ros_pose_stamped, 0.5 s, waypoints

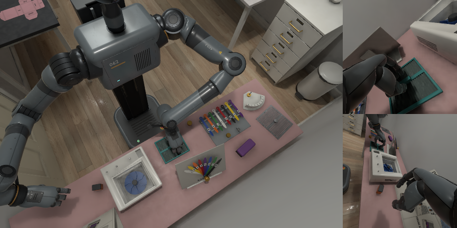R 390 -485 223, 0 0 -100, 64 76 0, 23, tips 17 19 124, 26 73 125, 6 44 75, -13 40 67. L 433 10 45, 0 0 -100, -100 6 0, 27, tips 17 -26 123, 26 -69 125, 6 -69 124, -13 -40 66. Base. Camera 612 -144 1043, -31 23 -92, 54 84 3
right_pose: {position: {x: 0.3903, y: -0.4852, z: 0.2230}, orientation: {x: 0.343, y: 0.939, z: 0.000, w: 0.002}}
right_gripper: {position: 0.0226}
right_thumb: {thumb_x: 0.0165, thumb_y: 0.0195, thumb_z: 0.1237}
right_index: {index_x: 0.0259, index_y: 0.0733, index_z: 0.1253}
right_middle: {middle_x: 0.0056, middle_y: 0.0438, middle_z: 0.0749}
right_ring: {ring_x: -0.0131, ring_y: 0.0402, ring_z: 0.0666}
left_pose: {position: {x: 0.4327, y: 0.0098, z: 0.0450}, orientation: {x: -0.686, y: 0.728, z: 0.000, w: 0.001}}
left_gripper: {position: 0.0267}
left_thumb: {thumb_x: 0.0171, thumb_y: -0.0258, thumb_z: 0.1231}
left_index: {index_x: 0.0255, index_y: -0.0690, index_z: 0.1247}
left_middle: {middle_x: 0.0056, middle_y: -0.0691, middle_z: 0.1244}
left_ring: {ring_x: -0.0131, ring_y: -0.0402, ring_z: 0.0665}
base: {forward: 0.0000, left: 0.0000, turn_left: 0.000}

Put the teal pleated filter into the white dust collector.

right_pose: {position: {x: 0.3901, y: -0.4849, z: 0.2228}, orientation: {x: 0.343, y: 0.939, z: 0.000, w: 0.002}}
right_gripper: {position: 0.0229}
right_thumb: {thumb_x: 0.0163, thumb_y: 0.0196, thumb_z: 0.1237}
right_index: {index_x: 0.0259, index_y: 0.0730, index_z: 0.1253}
right_middle: {middle_x: 0.0056, middle_y: 0.0440, middle_z: 0.0751}
right_ring: {ring_x: -0.0132, ring_y: 0.0402, ring_z: 0.0667}
left_pose: {position: {x: 0.4329, y: 0.0094, z: 0.0373}, orientation: {x: -0.686, y: 0.728, z: 0.000, w: 0.001}}
left_gripper: {position: 0.0287}
left_thumb: {thumb_x: 0.0171, thumb_y: -0.0244, thumb_z: 0.1233}
left_index: {index_x: 0.0255, index_y: -0.0694, index_z: 0.1248}
left_middle: {middle_x: 0.0056, middle_y: -0.0698, middle_z: 0.1245}
left_ring: {ring_x: -0.0131, ring_y: -0.0402, ring_z: 0.0668}
